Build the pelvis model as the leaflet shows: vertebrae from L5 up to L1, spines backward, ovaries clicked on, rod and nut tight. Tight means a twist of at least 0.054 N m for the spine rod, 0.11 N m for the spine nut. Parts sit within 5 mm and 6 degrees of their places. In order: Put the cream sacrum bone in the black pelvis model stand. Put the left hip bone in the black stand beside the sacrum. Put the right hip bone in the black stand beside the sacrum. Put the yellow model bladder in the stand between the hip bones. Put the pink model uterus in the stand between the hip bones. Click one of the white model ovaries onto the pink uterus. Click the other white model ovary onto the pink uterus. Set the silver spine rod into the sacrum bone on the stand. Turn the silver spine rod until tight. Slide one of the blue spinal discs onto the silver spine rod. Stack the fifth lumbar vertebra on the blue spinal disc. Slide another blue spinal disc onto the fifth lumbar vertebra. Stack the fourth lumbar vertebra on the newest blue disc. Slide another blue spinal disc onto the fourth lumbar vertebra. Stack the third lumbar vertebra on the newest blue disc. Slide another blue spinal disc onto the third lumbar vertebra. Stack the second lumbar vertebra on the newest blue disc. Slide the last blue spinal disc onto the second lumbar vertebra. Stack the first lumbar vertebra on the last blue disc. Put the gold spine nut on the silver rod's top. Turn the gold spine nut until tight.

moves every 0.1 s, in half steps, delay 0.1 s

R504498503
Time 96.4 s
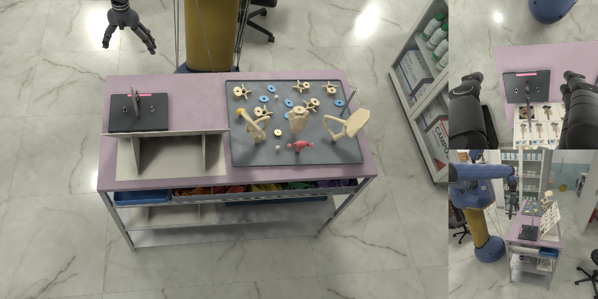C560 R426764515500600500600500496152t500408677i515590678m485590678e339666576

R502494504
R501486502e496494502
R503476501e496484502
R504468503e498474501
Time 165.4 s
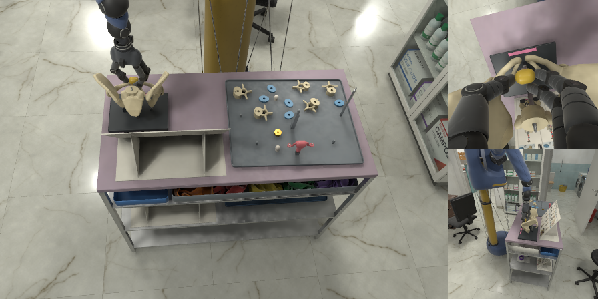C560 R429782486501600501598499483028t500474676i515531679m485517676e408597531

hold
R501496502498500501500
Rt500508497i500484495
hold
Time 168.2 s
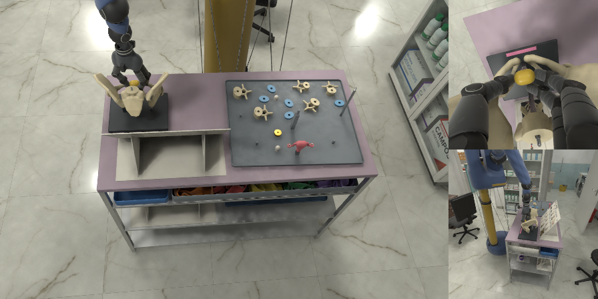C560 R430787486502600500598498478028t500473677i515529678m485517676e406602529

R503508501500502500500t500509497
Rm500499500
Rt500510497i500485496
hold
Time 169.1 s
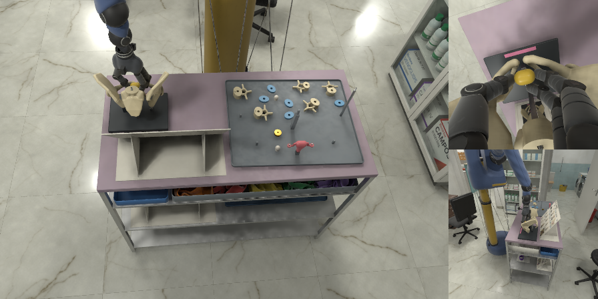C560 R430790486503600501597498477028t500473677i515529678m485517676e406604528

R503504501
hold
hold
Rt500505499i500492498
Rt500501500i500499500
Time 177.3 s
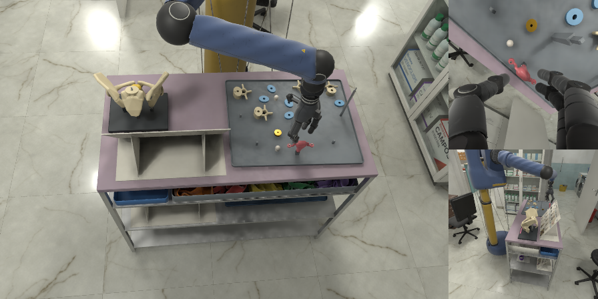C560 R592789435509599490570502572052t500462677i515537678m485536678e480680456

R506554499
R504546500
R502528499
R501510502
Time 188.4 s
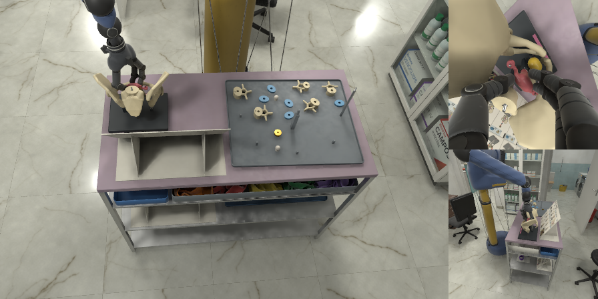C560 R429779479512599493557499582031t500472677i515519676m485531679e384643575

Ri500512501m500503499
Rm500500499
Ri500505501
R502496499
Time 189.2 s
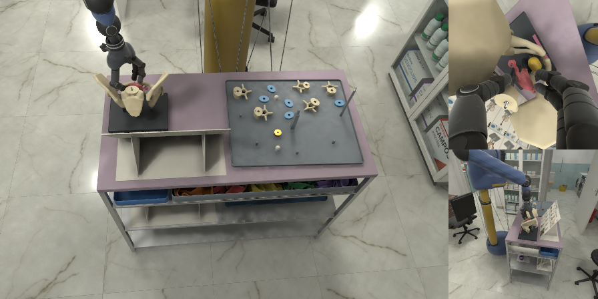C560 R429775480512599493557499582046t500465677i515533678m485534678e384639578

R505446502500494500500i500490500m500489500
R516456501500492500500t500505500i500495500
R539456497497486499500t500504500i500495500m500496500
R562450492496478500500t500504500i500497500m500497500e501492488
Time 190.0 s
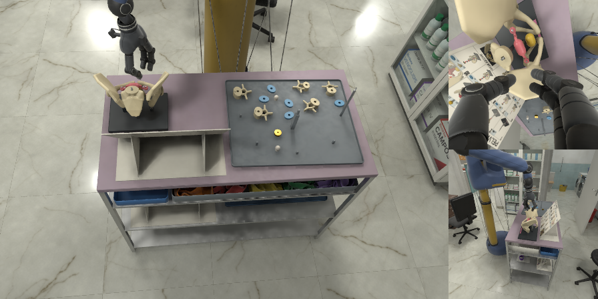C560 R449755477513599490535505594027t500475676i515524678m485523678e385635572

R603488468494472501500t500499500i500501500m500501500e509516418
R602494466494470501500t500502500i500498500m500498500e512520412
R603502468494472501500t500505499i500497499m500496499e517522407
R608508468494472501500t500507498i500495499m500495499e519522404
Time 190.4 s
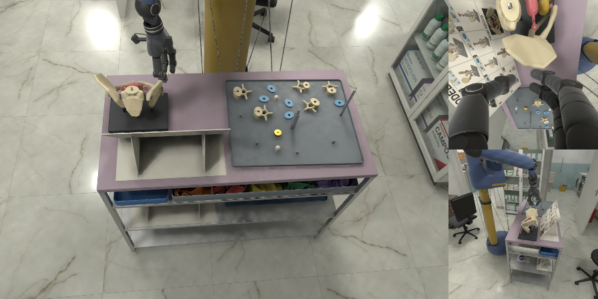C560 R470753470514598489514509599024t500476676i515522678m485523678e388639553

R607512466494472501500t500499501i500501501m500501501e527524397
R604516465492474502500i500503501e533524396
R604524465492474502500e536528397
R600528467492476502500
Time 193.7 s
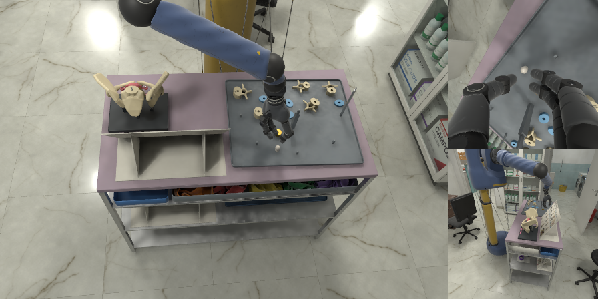C560 R572802439520596479434529569025t500476677i515523678m485523678e455674466

R510546490
R514552488
R513542491
R507524496e517508493
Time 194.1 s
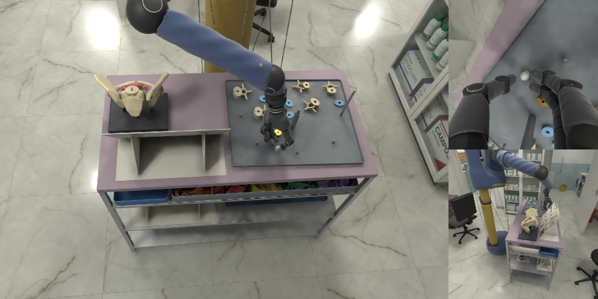C560 R574813436520596479434529569025t500476677i515523678m485523678e460679464

R503508501
hold
hold
Rt500504500i500496500m500495500
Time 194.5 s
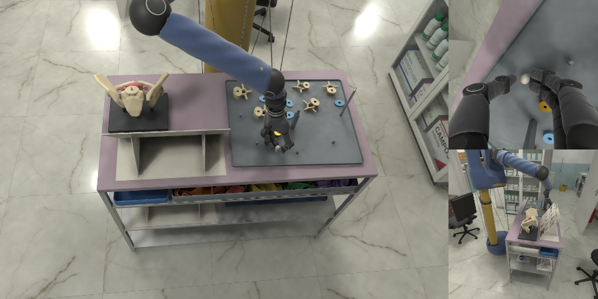C560 R575814436520596479434529569025t500476677i515523678m485523678e461679464

Rt500505500i500495500
Rt500505500i500495500m500495500
Rt500505500i500495500m500494500
Rt500505500i500495500m500494500
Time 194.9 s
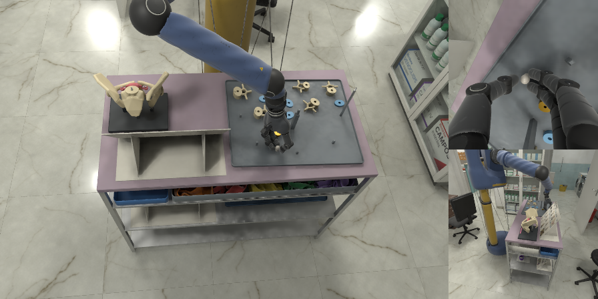C560 R575814436520596479434529569014t500481677i515518678m485517678e461679464

Rt500505500i500495500m500494500
Rt500505500i500495500m500494500
Rt500502499i500499499m500498499
Rt500504498i500498499m500497498
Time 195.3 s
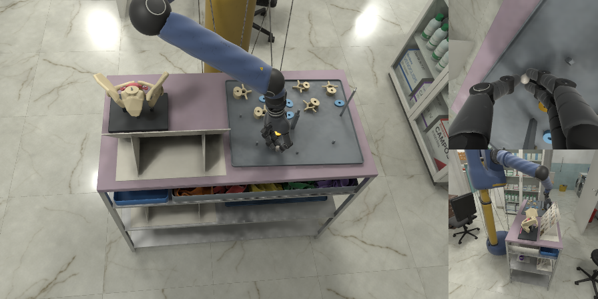C560 R575814436520596479434529569007t500484677i515514679m485513679e461679464

Rt500506497i500497498m500496497
Ri500496499m500495498
hold
hold
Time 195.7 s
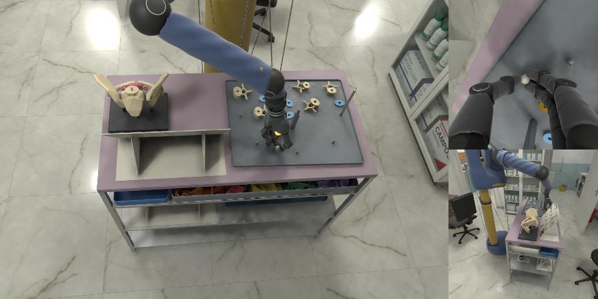C560 R575814436520596479434529569006t500485676i515514678m485513678e461679464

R502488504
R502478504
R501468502
R501464502
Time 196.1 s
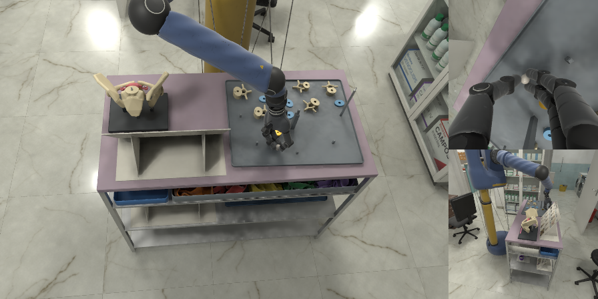C560 R575811436520596479434529569006t500485676i515514678m485513678e460678464

R501466502
R503472501
hold
R501494502
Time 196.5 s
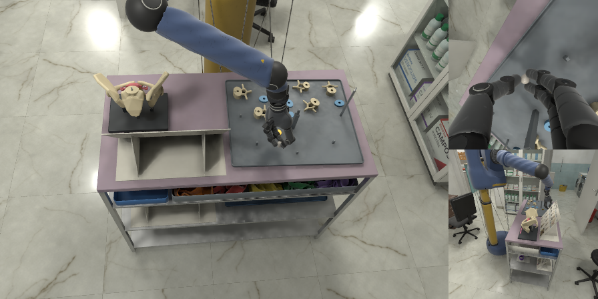C560 R575806436520596479434529569006t500485676i515514678m485513678e459676464

hold
hold
R492486506
R481472508501502502500
R459456508500506500500
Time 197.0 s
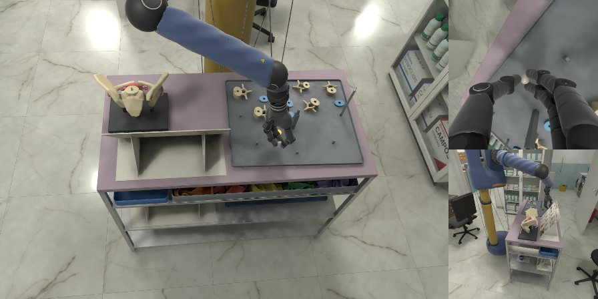C560 R574804436520596479434529570006t500485676i515514678m485513678e457675465

R442444510502506499500
R422438519502506499500
R410436527500508500500
R408436531500508500500
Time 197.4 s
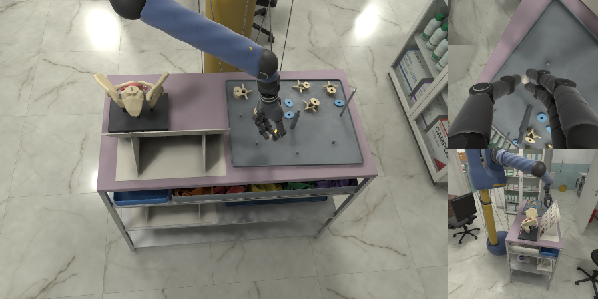C560 R560793439519596478438529573006t500485676i515514678m485513678e441667474

R410438527502506499500
R408440526503506501500
R408440524503506501500
R409438525503506501500
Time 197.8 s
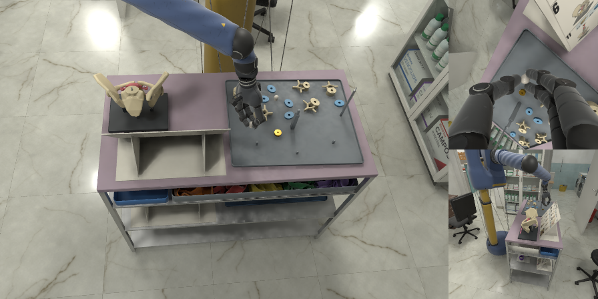C560 R540780444519596478442529576006t500485676i515514678m485513678e423658489

R408440526503506501500
R406442527502508499500e428466590
R405448525502508499500e432470597
R408448526500506500500e439470598
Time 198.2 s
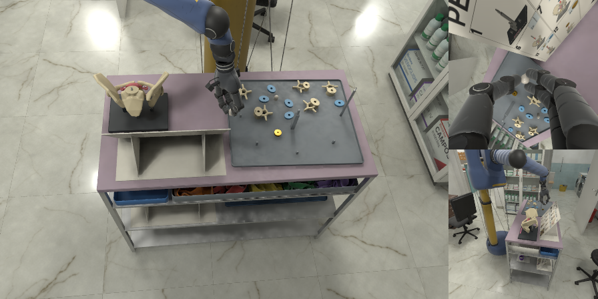C560 R519768448518596478446528579006t500485676i515514678m485513678e407650509

R407450529501506502500e444470600
R405450530503506501500e447472605
R401454532503508501500e450472610
R399460531501508502500e458470608
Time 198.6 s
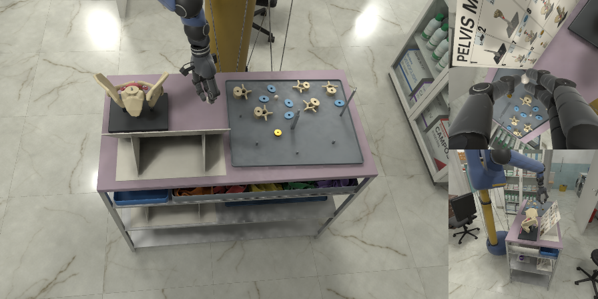C560 R501759453517596478449528582006t500485676i515514678m485513678e397645526

R396466535501506502500e462472613
R398470534501506502500e469472609
R399474531501508502500e476474603
R398482534501508502500e481480601
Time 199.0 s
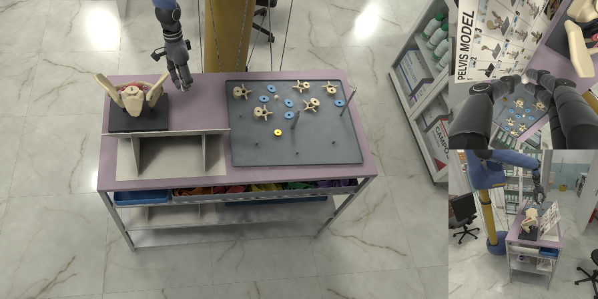C560 R476751460515596477454527585006t500485676i515514678m485513678e387637555

R396490535501508502500e484484599
R394498536501508502500e489484594
R393506537501508502500e494486587
R392514535501508502500e496492579
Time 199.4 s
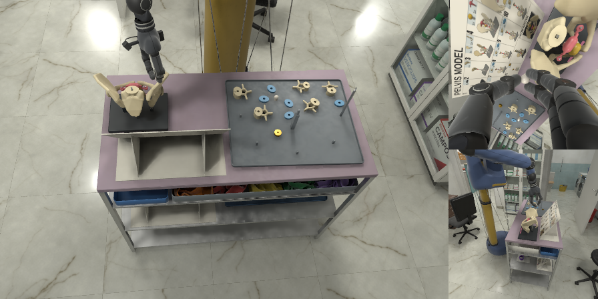C560 R452749467513596477459526587006t500485676i515514678m485513678e385634577

R400522533501508502500e498500564
R406538532502508504500e497508554
R417554531500508504500
R433566527499506503500
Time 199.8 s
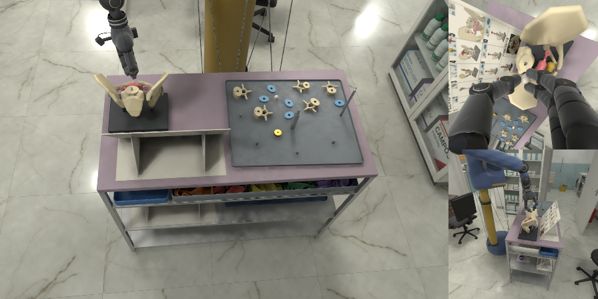C560 R430757474510597477464525590006t500485676i515514678m485513678e384634590

R452566521501506502500i500496498m500497499
R473556512e496528500
R491538505499502503500
R503516501499502503500
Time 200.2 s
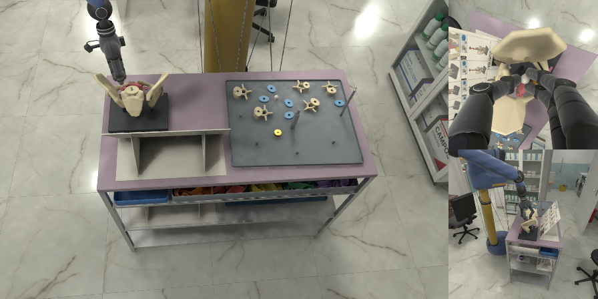C560 R420770478509597477467525591006t500485676i515514678m485513678e384639592

hold
hold
hold
hold
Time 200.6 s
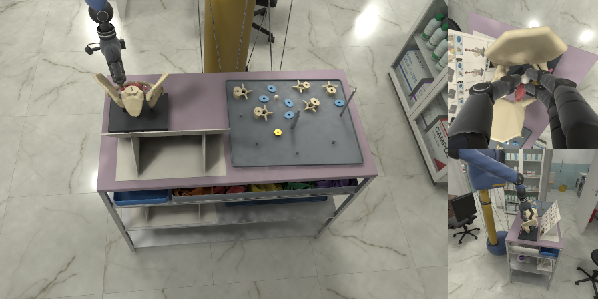C560 R420771478508597477467525591006t500485676i515514678m485513678e384639592

hold
R504498498
R505498497
R505498497
hold
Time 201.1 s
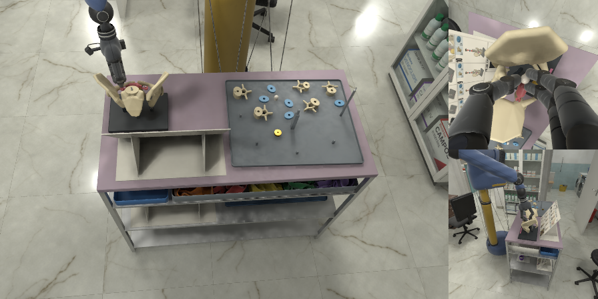C560 R421771477508597477467525591006t500485676i515514678m485513678e384639591

R504498500
hold
hold
R503502501
R501504502
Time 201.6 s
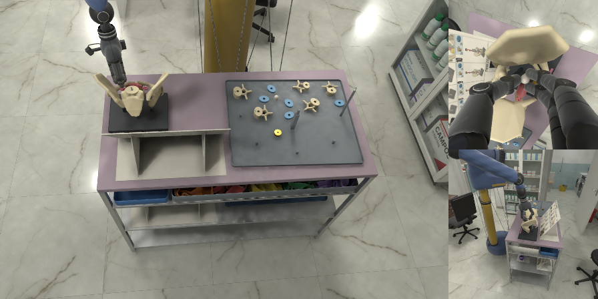C560 R421772478508597477467525591006t500485676i515514678m485513678e383639591

R501504502
R503504501
hold
R504500500
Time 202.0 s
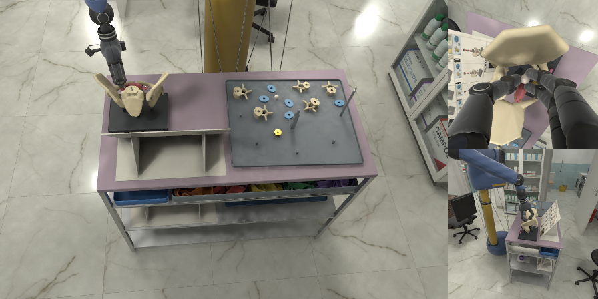C560 R420773478508597477467525591006t500485676i515514678m485513678e383640591

hold
hold
R503500501
R501500502t500507497i500494498m500495498
R501500502t500508497m500494498
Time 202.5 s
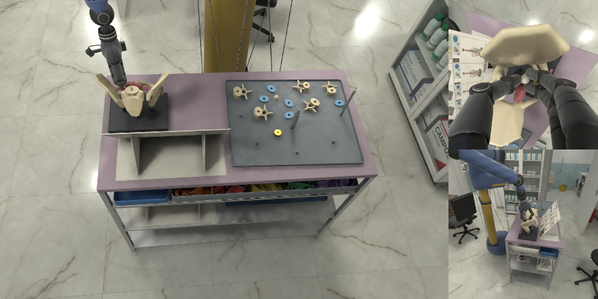C560 R420774478508597477467525591006t500485676i515514678m485513678e383640591

R503502501
R504504498
R504504498
R503504501
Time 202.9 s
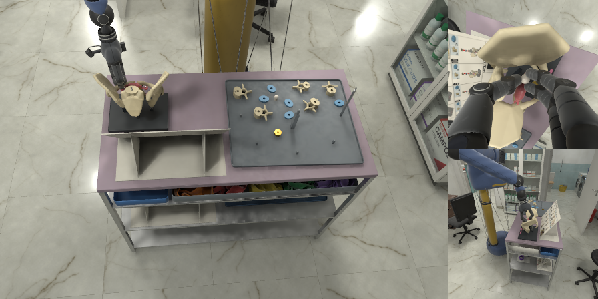C560 R420775478508597477467525591005t500486676i515514678m485513678e383640590

R503502501
R504500500
hold
hold
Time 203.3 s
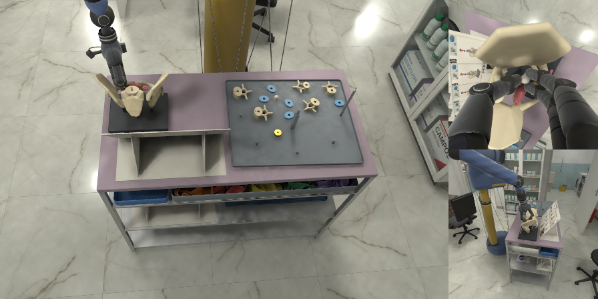C560 R420776478508597477467525591005t500486676i515514678m485513678e383640590

R503498501
hold
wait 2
R503498501
hold
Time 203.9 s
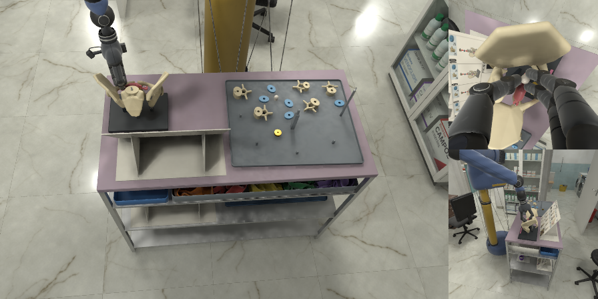C560 R420776478508597477467525591005t500486676i515514678m485513678e383640590

hold
R503496501
hold
R503494501
R504492500
R504492500
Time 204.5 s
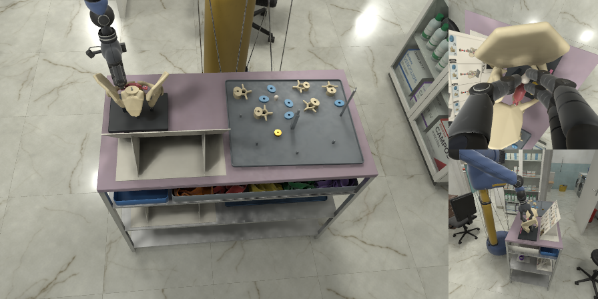C560 R420775478508597477467525591005t500486676i515514678m485513678e383640591

R504492500
R504492500
R504492498
Re498512496
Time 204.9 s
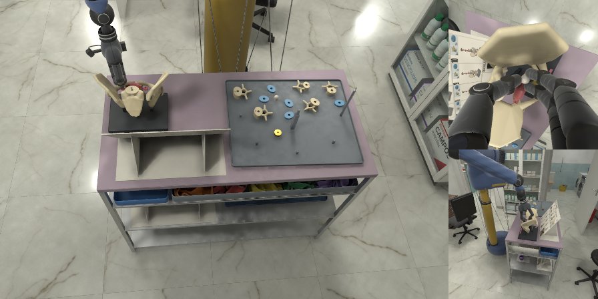C560 R420774478508597477467525591005t500486676i515514678m485513678e383639591

hold
hold
hold
R503498501
R503500501
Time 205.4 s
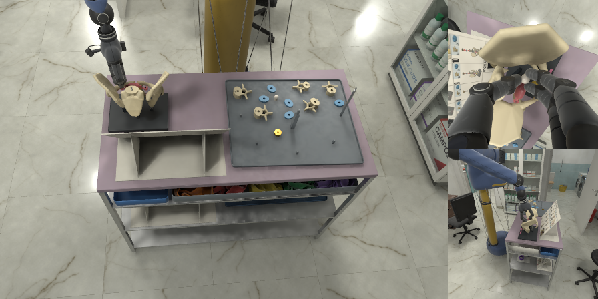C560 R420774478508597477467525591005t500486676i515514678m485513678e383640591

hold
R504500498499500498500
R504502498
R503502501
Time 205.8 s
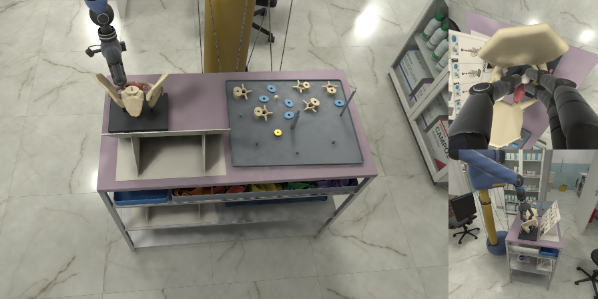C560 R420774478509597476467525591005t500486676i515514678m485513678e383641592

R504502500
hold
hold
hold
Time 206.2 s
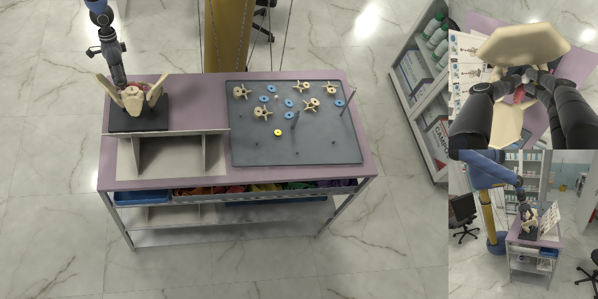C560 R421775478509597476467525591005t500486676i515514678m485513678e383641591

R503504501t500510496i500491497m500491497
R504508503t500512495i500490496m500490496
R503510501501500502500i500490496m500490496
R503508501t500513494m500491496
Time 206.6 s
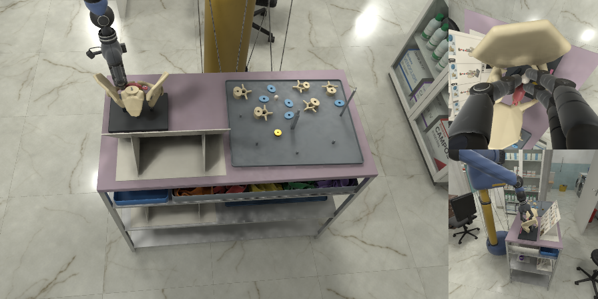C560 R420777478508597476467525591003t500486676i515513677m485510677e383641591

R504502500
R504494500
R504490500
R504486500
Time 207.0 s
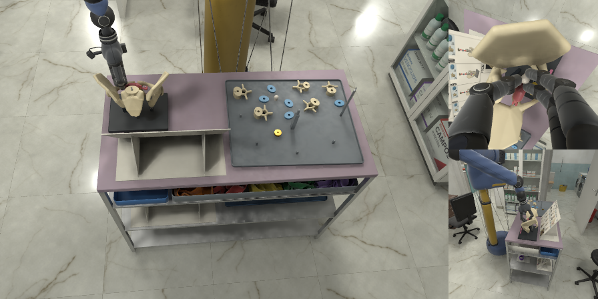C560 R421776478508597477467525591003t500486676i515513677m485510677e383641591

hold
hold
hold
hold
R503502501
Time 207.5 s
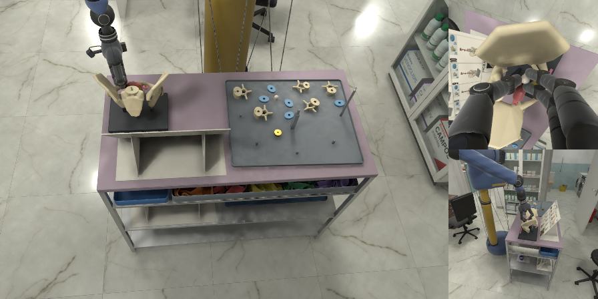C560 R421775478508597477467525591003t500486676i515513677m485510677e383640591

R503508501t500510496i500493497m500494497
R503506501t500503499i500498499m500498499
Rt500499500i500501500m500501500
Rt500498500i500502500m500502500
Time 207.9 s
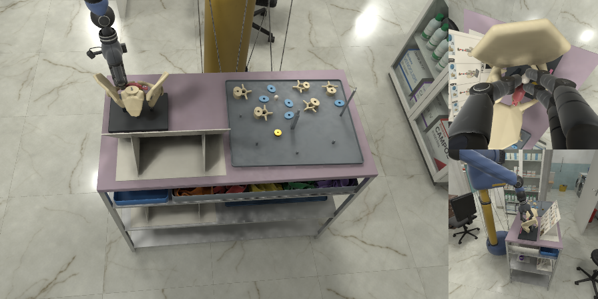C560 R421776478508597477467525591005t500485676i515514678m485511677e383641591

Rt500497500i500503500m500503500
Rt500496500i500504500m500504500
Rt500493500i500507500m500509500
Rt500495500i500507500m500509500
Ri500503501m500506501
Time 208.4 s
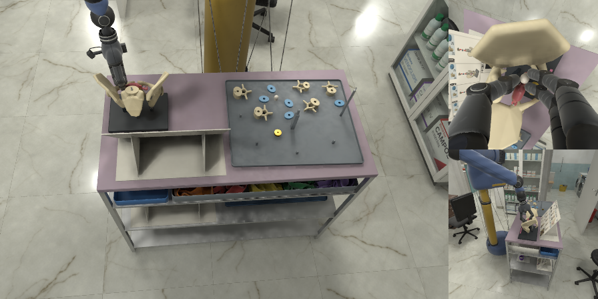C560 R421776479508597477467525591017t500479676i515519677m485517677e383641591

Rm500502501
R504496500
R504484500e500504496
R503466501e501496502
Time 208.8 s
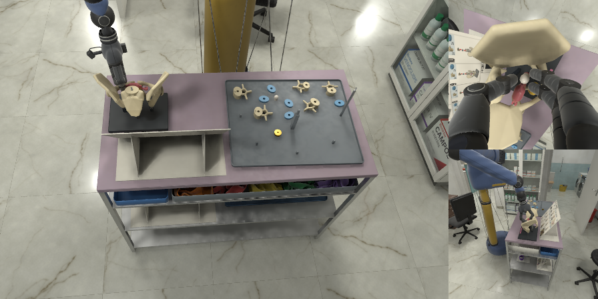C560 R421776478508597477467525591021t500478676i515521678m485521678e383640591

R503444501e502482512
R505428502t500498500i500502499m500502500e505472509
R512428501502504499500e504472507
R522434495502508499500i500502500e503474494
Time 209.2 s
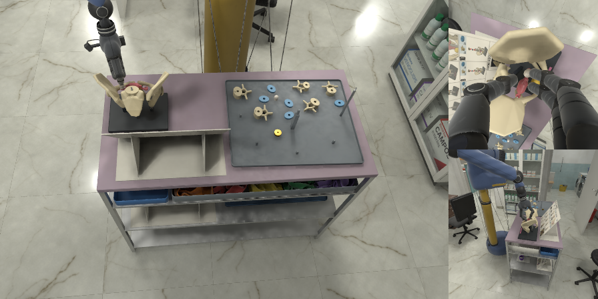C560 R421764479508597476468525591023t500477676i515522678m485522678e384634595

R547444482504512498500e501484468
R574446468504516495500e500490441
R592456460506518494500e499498421
R598468462507520496500e499508412
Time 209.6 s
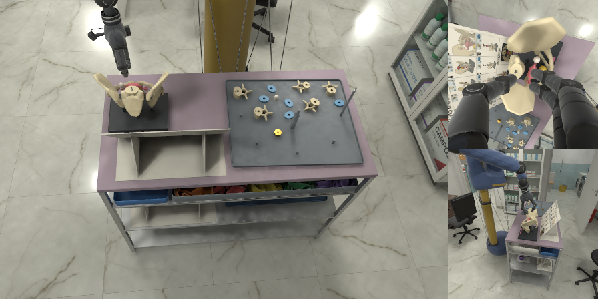C560 R432752475508597478478523595025t500476676i515523678m485523678e385631586

R606484464507520496500e500516402
R608498465506518494500e506520395
R605506467504518495500e511520392
R605510472505520497500e515522388
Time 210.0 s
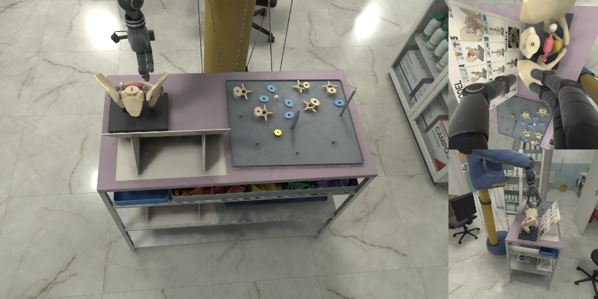C560 R454750467508598481492519598025t500476676i515523678m485523678e386635564

R604516474505520497500e520526388
R604524474504520498500e527528384
R602530480504520498500e532528386
R599532486504520500500e536528388
